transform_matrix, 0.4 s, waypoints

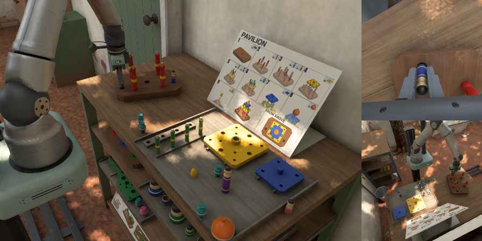R 418 310 929, 0 0 -100, 36 93 0, 16. Base. Camera -2 -743 1533, 46 67 -59, 83 -56 0
matrix: -0.934 0.356 0.002 0.418 0.356 0.934 -0.001 0.310 -0.003 0.000 -1.000 0.929; gripper: 0.016
base: 0.000 0.000 0.000

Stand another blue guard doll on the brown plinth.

matrix: -0.935 0.356 0.003 0.419 0.356 0.935 -0.001 0.309 -0.003 0.000 -1.000 0.924; gripper: 0.012
